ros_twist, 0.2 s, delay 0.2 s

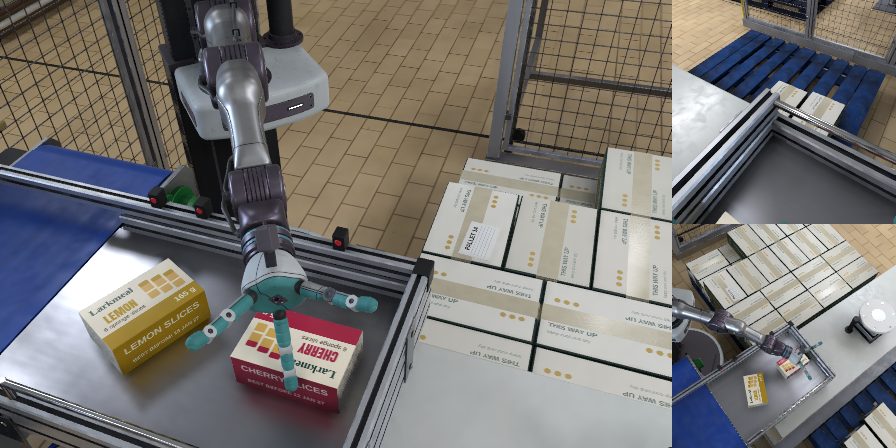R 784 -156 958, 96 -21 -21, -29 -82 -49, 119, tips 0 -101 100, 85 49 103, -86 50 101. Camera 1161 -248 1480, -70 28 -66, 41 91 -4

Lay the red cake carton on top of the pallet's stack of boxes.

twist: {linear: {x: -0.002, y: -0.002, z: -0.018}, angular: {x: 0.00, y: 0.00, z: 0.00}}
gripper: {position: 0.119}
thumb: {thumb_x: 0.000, thumb_y: 0.000, thumb_z: 0.000}
index: {index_x: 0.000, index_y: 0.000, index_z: 0.000}
middle: {middle_x: 0.000, middle_y: 0.000, middle_z: 0.000}
